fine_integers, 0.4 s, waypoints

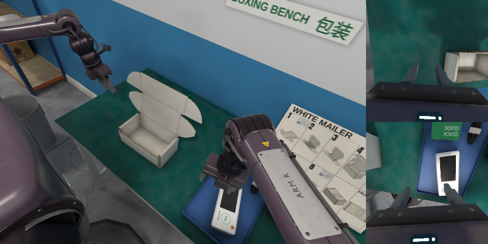R 444 -234 160, 3 9 -100, 33 -94 -8, 80. L 474 362 161, 19 -23 -95, 7 -96 25, 40. Base. Camera 137 -300 732, 55 40 -74, 66 -74 9
44393,-23402,15989,-30111,-5082,-748,7977,47389,36227,16102,28782,1434,2688,4013,0,0,0

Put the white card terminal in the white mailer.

46342,-29585,12940,-30839,-5867,-10,10115,47413,36158,16128,28781,1435,2687,4013,2,6,5
